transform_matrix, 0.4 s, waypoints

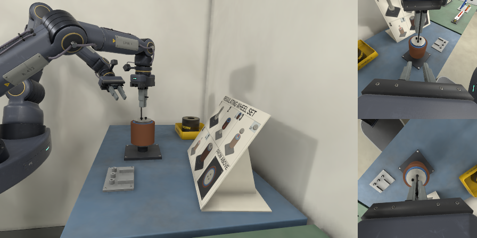R 545 83 213, 0 1 -100, 58 81 0, 4. L 445 222 223, 45 -65 -61, -82 -57 0, 30. Base. Camera 520 -819 363, 19 96 -23, 98 -19 4
right matrix: -0.813 0.582 -0.005 0.545 0.582 0.813 0.007 0.083 0.008 0.003 -1.000 0.213; gripper: 0.004
left matrix: 0.347 -0.823 0.451 0.445 -0.506 -0.568 -0.649 0.222 0.790 -0.003 -0.613 0.223; gripper: 0.030
base: 0.000 0.000 0.000

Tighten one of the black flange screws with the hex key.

right matrix: -0.152 0.988 -0.002 0.541 0.988 0.152 0.003 0.080 0.003 -0.002 -1.000 0.213; gripper: 0.000
left matrix: 0.349 -0.822 0.451 0.445 -0.507 -0.570 -0.647 0.222 0.788 -0.003 -0.615 0.223
